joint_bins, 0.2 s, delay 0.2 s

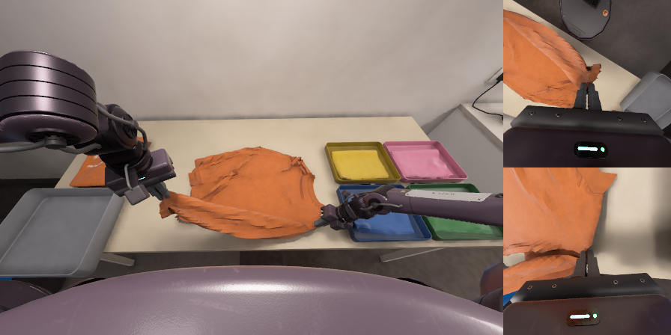R joints 73 63 -130 93 -23 14 -47, 359 -283 44, 0 47 -88, -25 -86 -45, 2. L joints 140 60 -122 141 -79 24 11, 323 203 399, -1 0 -100, -42 91 0, 3. Torso joints 889. Base. Head 0 55. Camera 126 -17 793, 57 1 -82, 0 -100 -1

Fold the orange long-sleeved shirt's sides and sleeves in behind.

128 126 129 126 127 129 129 0 128 128 128 128 128 128 128 0 128 125 127 128 128 128
